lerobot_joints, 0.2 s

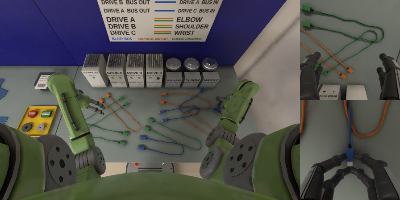R joints 37 5 30 62 140 118 115, 441 -465 868, 0 0 -100, 98 -19 1, 10, tips 18 -13 145, 18 13 146, -18 5 145, -18 -4 146. L joints 25 -34 70 78 62 -149 -54, 383 332 994, 2 0 -100, 0 100 0, 126, tips 18 74 147, 18 -74 147, -18 -74 147, -18 74 147. Torso joints 822. Base. Head 0 62. Camera 97 -1 1649, 47 0 -88, 0 -100 0
{"right_j1.pos": 36.6, "right_j2.pos": 4.7, "right_j3.pos": 29.8, "right_j4.pos": 61.9, "right_j5.pos": 140.2, "right_j6.pos": 118.2, "right_j7.pos": 114.7, "right_grip.pos": 8, "right_thumb_x.pos": 18.4, "right_thumb_y.pos": -12.8, "right_thumb_z.pos": 145.3, "right_index_x.pos": 18.4, "right_index_y.pos": 13.1, "right_index_z.pos": 145.8, "right_middle_x.pos": -18.4, "right_middle_y.pos": 4.8, "right_middle_z.pos": 145.3, "right_ring_x.pos": -18.4, "right_ring_y.pos": -4.2, "right_ring_z.pos": 145.9, "left_j1.pos": 24.6, "left_j2.pos": -34.5, "left_j3.pos": 70.2, "left_j4.pos": 78.5, "left_j5.pos": 61.5, "left_j6.pos": -148.9, "left_j7.pos": -53.6, "left_grip.pos": 100, "left_thumb_x.pos": 18.4, "left_thumb_y.pos": 74.0, "left_thumb_z.pos": 146.6, "left_index_x.pos": 18.4, "left_index_y.pos": -74.1, "left_index_z.pos": 146.5, "left_middle_x.pos": -18.4, "left_middle_y.pos": -74.1, "left_middle_z.pos": 146.5, "left_ring_x.pos": -18.4, "left_ring_y.pos": 74.1, "left_ring_z.pos": 146.5, "t1.pos": 821.6, "forward.pos": 0.0, "left.pos": 0.0, "turn_left.pos": 0.0, "pan.pos": 0.1, "tilt.pos": 61.9}

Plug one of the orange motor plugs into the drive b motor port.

{"right_j1.pos": 38.9, "right_j2.pos": 0.7, "right_j3.pos": 30.7, "right_j4.pos": 66.0, "right_j5.pos": 138.9, "right_j6.pos": 120.2, "right_j7.pos": 121.4, "right_grip.pos": 0, "right_thumb_x.pos": 18.4, "right_thumb_y.pos": 16.8, "right_thumb_z.pos": 127.2, "right_index_x.pos": 18.4, "right_index_y.pos": -29.0, "right_index_z.pos": 116.7, "right_middle_x.pos": -18.4, "right_middle_y.pos": -34.6, "right_middle_z.pos": 112.9, "right_ring_x.pos": -18.4, "right_ring_y.pos": 37.3, "right_ring_z.pos": 111.3, "left_j1.pos": 24.6, "left_j2.pos": -34.5, "left_j3.pos": 70.2, "left_j4.pos": 78.5, "left_j5.pos": 61.5, "left_j6.pos": -148.9, "left_j7.pos": -53.6, "left_grip.pos": 100, "left_thumb_x.pos": 18.4, "left_thumb_y.pos": 74.0, "left_thumb_z.pos": 146.6, "left_index_x.pos": 18.4, "left_index_y.pos": -74.1, "left_index_z.pos": 146.5, "left_middle_x.pos": -18.4, "left_middle_y.pos": -74.1, "left_middle_z.pos": 146.5, "left_ring_x.pos": -18.4, "left_ring_y.pos": 74.1, "left_ring_z.pos": 146.5, "t1.pos": 821.6, "forward.pos": -0.1, "left.pos": 0.0, "turn_left.pos": 0.0, "pan.pos": 0.1, "tilt.pos": 61.8}
